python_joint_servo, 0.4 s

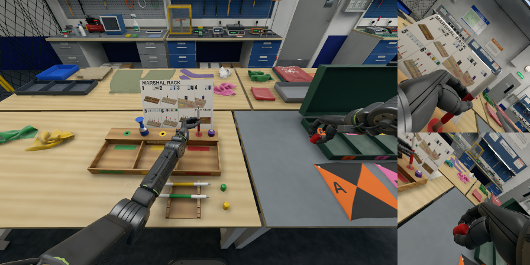R joints 116 91 -110 117 -104 62 -152, 467 -399 277, 0 0 -100, 100 4 0, 18, tips 14 24 104, 20 54 105, 5 54 105, -9 36 47, -19 35 43. L joints 30 0 -23 63 25 -1 76, 700 4 159, 54 -84 -1, -84 -54 -1, 9, tips 12 -26 105, 17 -47 106, 4 -48 106, -11 -49 102, -23 -43 92. Torso joints 766. Base. Head 0 45. Camera 135 -2 639, 71 0 -71, 0 -100 0
right.servo_j([2.023, 1.580, -1.925, 2.043, -1.819, 1.080, -2.653])
right.gripper.move(0.018)
right.move_thumb(0.014, 0.024, 0.104)
right.move_index(0.020, 0.054, 0.105)
right.move_middle(0.005, 0.054, 0.105)
right.move_ring(-0.009, 0.036, 0.047)
right.move_little(-0.019, 0.035, 0.043)
left.servo_j([0.522, 0.001, -0.404, 1.097, 0.429, -0.011, 1.322])
left.gripper.move(0.009)
left.move_thumb(0.012, -0.026, 0.105)
left.move_index(0.017, -0.047, 0.106)
left.move_middle(0.004, -0.048, 0.106)
left.move_ring(-0.011, -0.049, 0.102)
left.move_little(-0.023, -0.043, 0.092)
torso.move(0.766)
base.move(0.000, 0.000, 0.000)
head.move(-0.001, 0.786)

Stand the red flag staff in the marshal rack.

right.gripper.move(0.003)
right.move_thumb(0.015, 0.040, 0.099)
right.move_index(0.019, 0.048, 0.103)
right.move_middle(0.005, 0.045, 0.101)
right.move_ring(-0.009, 0.037, 0.046)
right.move_little(-0.018, 0.035, 0.043)
left.servo_j([0.534, 0.009, -0.437, 1.041, 0.443, 0.042, 1.334])
left.gripper.move(0.000)
left.move_thumb(0.014, -0.039, 0.101)
left.move_index(0.017, -0.038, 0.102)
left.move_middle(0.004, -0.046, 0.105)
left.move_ring(-0.011, -0.048, 0.102)
